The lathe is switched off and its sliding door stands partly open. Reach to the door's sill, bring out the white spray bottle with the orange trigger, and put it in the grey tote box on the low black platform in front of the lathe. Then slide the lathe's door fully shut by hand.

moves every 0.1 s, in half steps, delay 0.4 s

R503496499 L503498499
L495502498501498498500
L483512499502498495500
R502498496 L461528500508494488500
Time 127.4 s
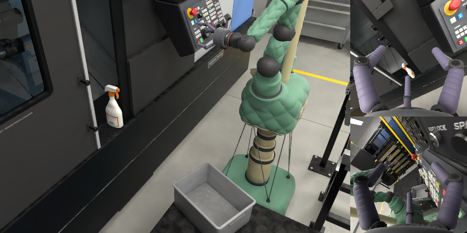C536 R562633759439507421422513561102e667614753 L529648627425507566566505575102e634606638

R502498496 L438546501511490481496
L415562499514486474500
L399574500517484468497
L388582500518482464500
L383586502519480463500
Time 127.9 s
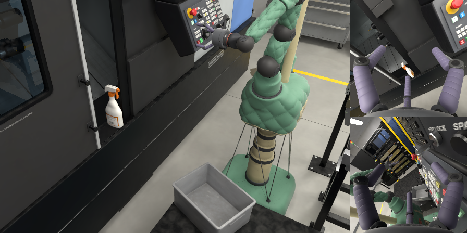C536 R562633759439507421422513561102e667614753 L526651627424509565565502576100e633606633

L383588502520480461500
L382588504520480461496
L384590504520480461500
L382588504519478463500
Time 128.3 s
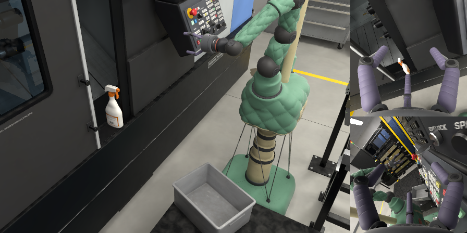C536 R562633759439507421422513561102e667614753 L510662628422516560558485580096e624606620

L382588504519478463500
L383588502519478463496
L383588502521480463500
L383588502521480463500
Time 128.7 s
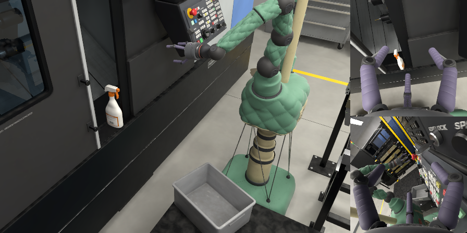C536 R562633758439507421422513561102e667614753 L491676628421527554545465582092e607610610

L382588504521480463500
L382588504519480463496
L384586504519480463500
L384586504519480463500
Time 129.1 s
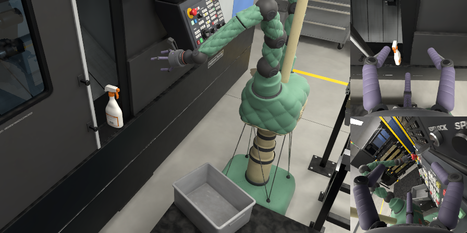C536 R562633758439507421422513561102e667614753 L475688629421536550529451582088e593614607

L388582504518480464500
L395576503517480468500
L411562502514484474500
L434546501511486481500
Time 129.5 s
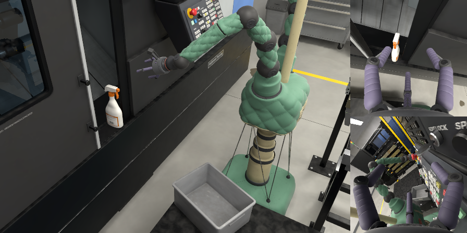C536 R562633758439507421422513561102e667614753 L456703630425547547510438578084e574623605

L458528501508490488500
hold
L494502499501498498500
hold
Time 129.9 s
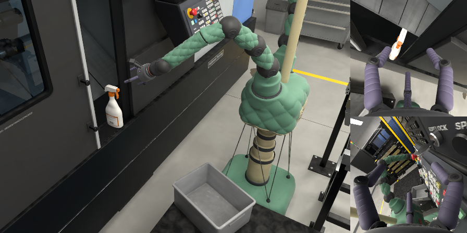C536 R562633758439507421422513561102e667614753 L440715631430556545491431572084e557634606

hold
hold
hold
hold
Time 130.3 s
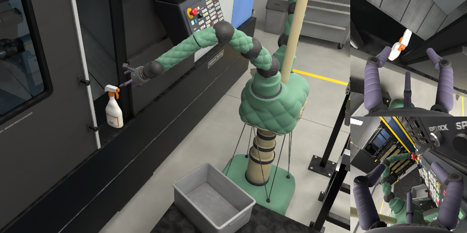C536 R562633758439507421422513561102e667614753 L434719631432559544484430569084e552639607

hold
L506492501
L506490501
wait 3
L496504505500500500497
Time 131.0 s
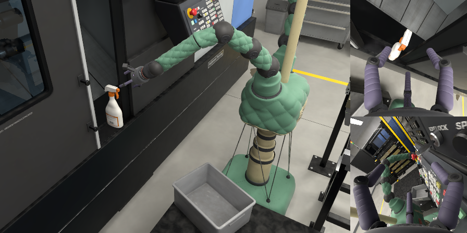C536 R562633758439507421422513561102e667614753 L434719631432559544484430570084e552639607

L484512510500500500497
L468528518
L453538527500498500500
L440550534
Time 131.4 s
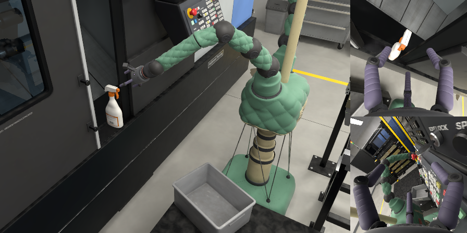C536 R562633758439507421422513561102e667614753 L434719631432559544484430570083e552639607

L434554538
L434554538
L440552536
L448544533
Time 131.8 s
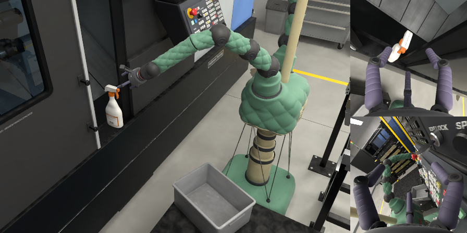C536 R562633758439507421422513561102e667614753 L428724634432559544484430569081e546645609

L455538530
L462528525
L471522520
L483512512
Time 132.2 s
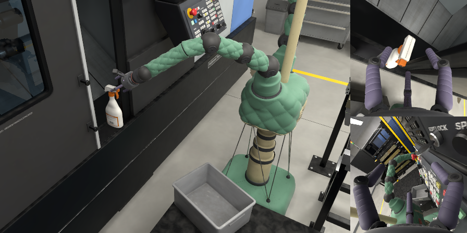C536 R562633758439507421422513561102e667614753 L417733640432559543483430569081e537657613

L492504507
hold
L502496501499498502460
L504496502500498500460
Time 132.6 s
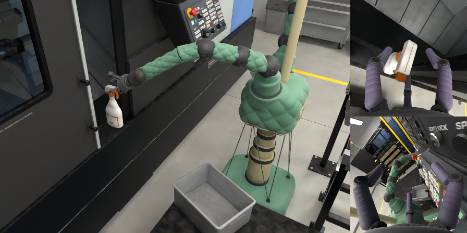C536 R562633758439507421422513561102e668614753 L412738643432559543483430569081e533665616

L504496502500500500460
hold
hold
L504496500500500500460
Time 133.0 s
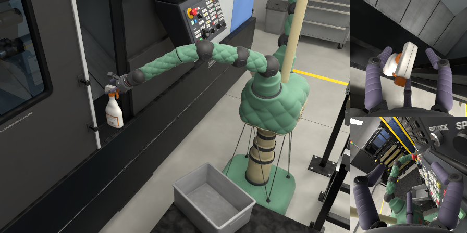C536 R562633758439507421422513561102e668614753 L411738644431559543483430569081e533665616

L504496500500500500460
L504496500500500500460
hold
hold
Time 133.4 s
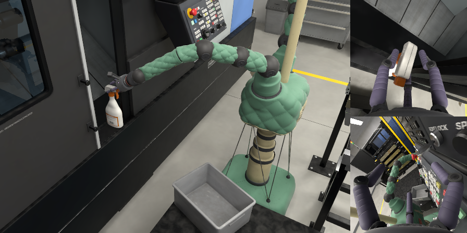C536 R562633758439507421422513561102e668614753 L411738644432559543483430569041e533665616

hold
hold
hold
L504496502499500502500
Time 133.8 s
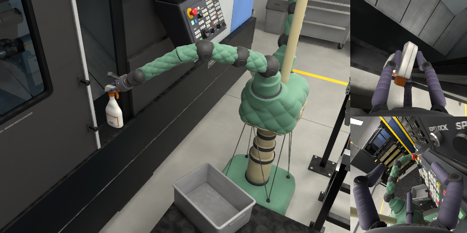C536 R562633758439507421422513561102e668614753 L411738644432559543483430569038e533665616

hold
hold
hold
hold
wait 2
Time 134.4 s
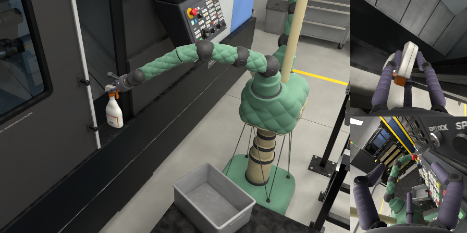C536 R562633758439507421422513561102e668614753 L412739644432559543483430569037e533665616

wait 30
L503492499
L503480497
L505466494
L507450490
L505438489
L506446492
L506464496
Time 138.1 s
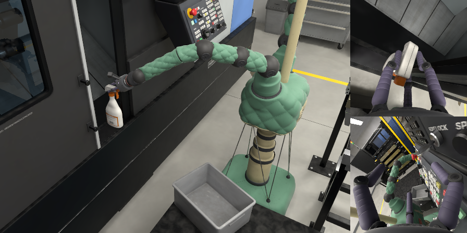C536 R562633758439507421422513561102e668614753 L412738644432559543483430569037e533665616

L505482498
hold
hold
hold
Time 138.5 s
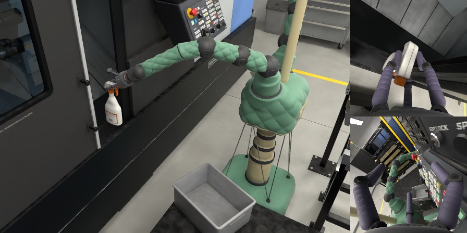C536 R562633758439507421422513561102e668614752 L412732642432560543483430570037e535661615

hold
hold
L504490502501500503500
hold
hold
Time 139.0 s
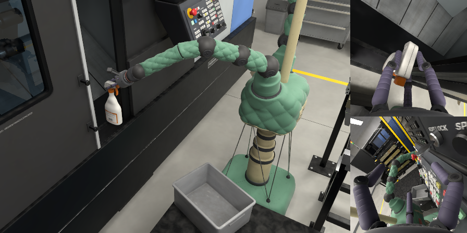C536 R562633758439507421422513561102e668614752 L412731642432559543483430569037e535660615

hold
hold
L519490493499498502500
L535490481499496502500
L561492462499494502500
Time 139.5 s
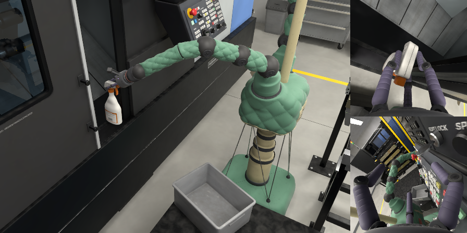C536 R562633758439507421422513561102e668614753 L412731642432559543483430569037e535660615

L586494447499492502500
L608498432500490500500
L622504424500488500500
L631512423500486500500
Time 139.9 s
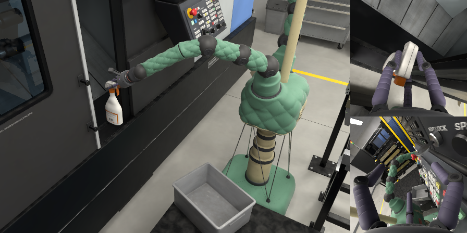C536 R562633758439507421422513561102e668614753 L415731640431559542482430569037e537657613

L635520425500484500500
L637532430500482500500
L635542434501480498500
L636550439500480500500
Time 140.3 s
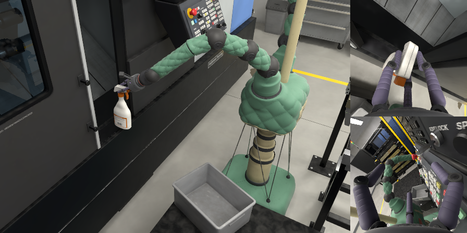C536 R562633758439507421422513561102e668614753 L432732629428558538479430568037e548645607

L634554442500480500500e551490479
L634556442500478500500
L634556442500478500500
L632556441500478500500
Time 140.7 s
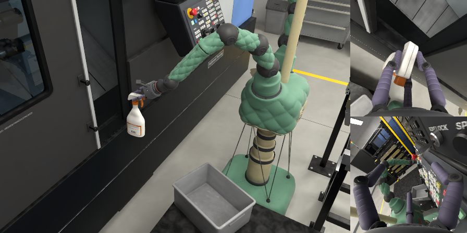C536 R562633758439507421422513561102e667614753 L450737619425558531472430565037e557640603

L631556443500478500500
L631556443501478498500
L633558444501478498500
L633558444500478500500
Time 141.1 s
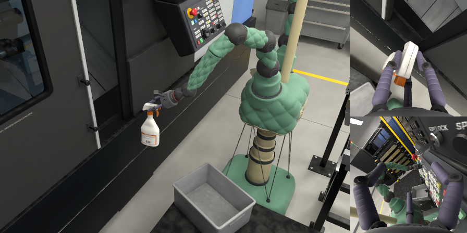C536 R562633758439507421422513561102e667614753 L472748609421558521464430561037e567638599

L633558444500478500500
L631556443500478500500
L631556443500478500500
L633556444500478500500
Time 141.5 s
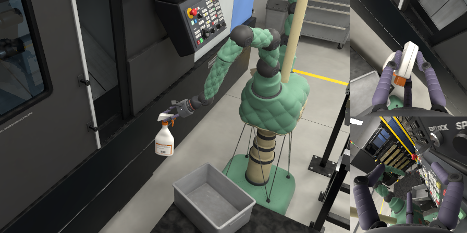C536 R562633758439507421422513561102e667614753 L490757601420559513458430557037e571640597

L633558444500478500500
L633558444501478498500
L630560445501478498500
L628566446501478498500
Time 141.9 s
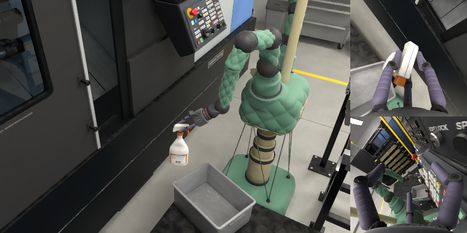C536 R562633758439507421422513561102e667614753 L512768590419558502451430552037e577646590

L624574449500478500500
L616586452500480500500
L608598457500482500500
L589612464500486500500
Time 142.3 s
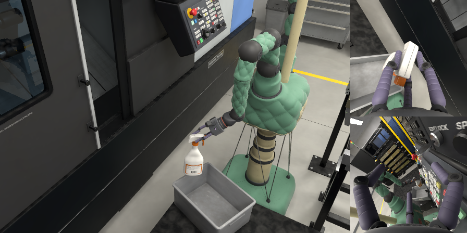C536 R562633758439507421422513561102e667614753 L532778581419559493445430545037e581655582

L572624471500488500500
L552634482
L535640490501494498500
L520644496
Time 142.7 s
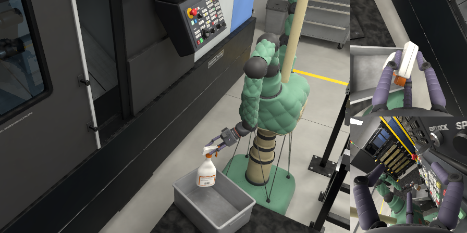C536 R562633758439507421422513561102e667614753 L548793574420558485441430540037e588671571

L511644500
L505636502
L505622502
L505594504
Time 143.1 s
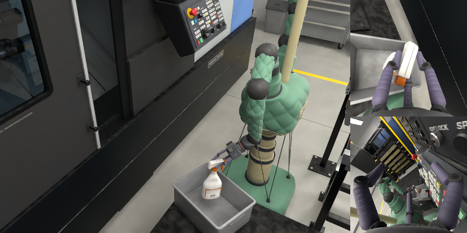C536 R562633758439507421422513561102e667614753 L554815571421558482440429537037e591695566

L503570503
L502546501
L502532501
L504518502
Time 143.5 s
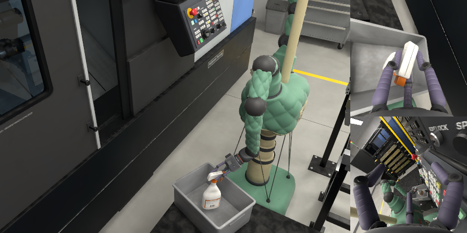C536 R562633758439507421422513561102e667614753 L554834571421559482439430537037e591711566

hold
hold
L504498502
hold
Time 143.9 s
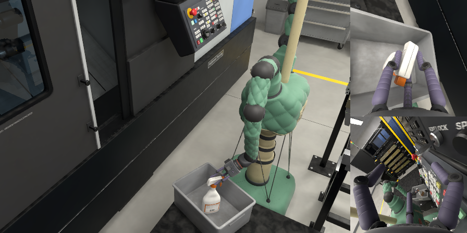C536 R562633758439507421422513561102e667614753 L554844571421559482439430537037e592722568

hold
L502496501
L502496501499500502540
L502496501500500500540
L502496501500500500540
L500496500500500500540
L502496501499500502540
L502496501499500502540
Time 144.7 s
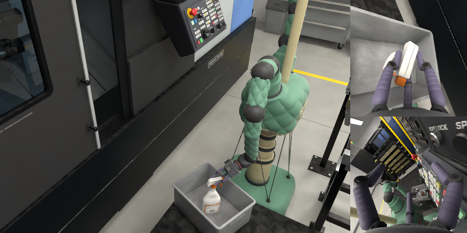C536 R562633758439507421422513561102e667614753 L555844571421559482439430537037e592722568

L502496501499500502524
hold
hold
hold
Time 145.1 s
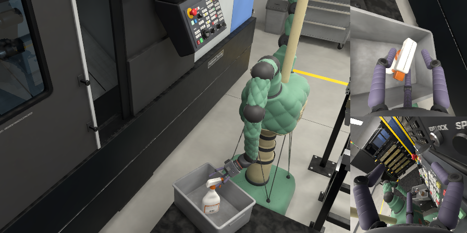C536 R562633758439507421422513561102e667614753 L554844571421559482439430537072e592722568

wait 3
L501498498
L501500498
hold
L500500500
hold
hold
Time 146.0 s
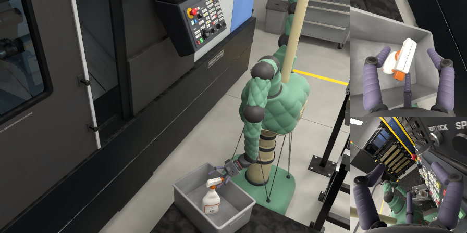C536 R562633758439507421422513561102e667614753 L554844571421558482439430537087e592722568

L512486503
L524470506
L543446511
L555422514
L551394514499500502500
